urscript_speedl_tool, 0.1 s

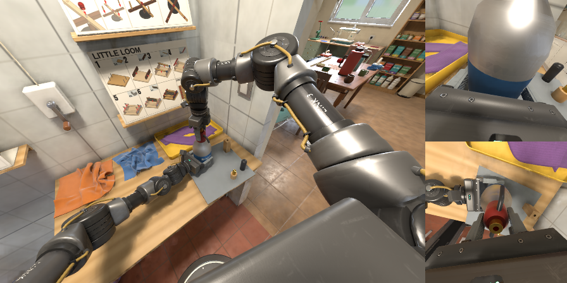R -55 450 500, 0 100 0, 39 0 92, 48. L -48 604 509, 64 17 75, 76 0 -65, 92. Base. Head -22 45. Camera 668, 0 70 71, 100 0 0

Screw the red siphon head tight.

speedl(in_tool([-0.001, -0.004, 0.000, 0.00, 0.00, 0.37]), a=5) # right
rq_move(151) # right
speedl(in_tool([0.000, 0.000, 0.000, 0.00, 0.00, 0.00]), a=5) # left
rq_move(70) # left
set_base([0.000, 0.000, 0.00])
set_head([0.00, 0.00])
